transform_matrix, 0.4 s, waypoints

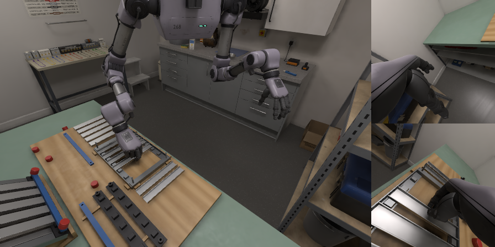R 335 -337 32, 0 -2 -100, 87 50 -1, 1, tips 15 39 124, 21 54 126, 5 54 125, -12 43 56, -28 41 51. L 410 260 214, 0 0 -100, -100 0 0, 96, tips 15 12 123, 26 -105 124, 5 -106 125, -16 -106 122, -40 -102 103. Base. Camera 933 -315 634, -76 27 -60, 32 95 2
right matrix: -0.499 0.867 0.002 0.335 0.866 0.499 -0.021 -0.337 -0.019 -0.008 -1.000 0.032; gripper: 0.001; thumb: 0.015 0.039 0.124; index: 0.021 0.054 0.126; middle: 0.005 0.054 0.125; ring: -0.012 0.043 0.056; little: -0.028 0.041 0.051
left matrix: 0.000 -1.000 0.000 0.410 -1.000 0.000 0.000 0.260 0.000 0.000 -1.000 0.214; gripper: 0.096; thumb: 0.015 0.012 0.123; index: 0.026 -0.105 0.124; middle: 0.005 -0.106 0.125; ring: -0.016 -0.106 0.122; little: -0.040 -0.102 0.103
base: 0.000 0.000 0.000

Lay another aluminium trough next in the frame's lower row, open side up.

right matrix: -0.499 0.867 0.002 0.335 0.867 0.499 -0.020 -0.337 -0.019 -0.008 -1.000 0.032; gripper: 0.010; thumb: 0.015 0.033 0.124; index: 0.021 0.058 0.126; middle: 0.005 0.058 0.125; ring: -0.012 0.042 0.056; little: -0.027 0.040 0.051
